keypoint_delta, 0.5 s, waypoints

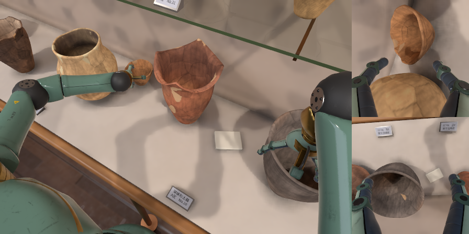R 187 378 165, 0 100 0, -85 0 52, 83, tips 0 -50 96, 0 49 97. L -186 636 661, 5 61 79, -4 79 -61, 51, tips 0 31 97, 0 -30 97. Camera 1434, -2 81 58, 100 3 0

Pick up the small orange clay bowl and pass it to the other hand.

R500500500 L506570537501505495501498501t500500500i500499500
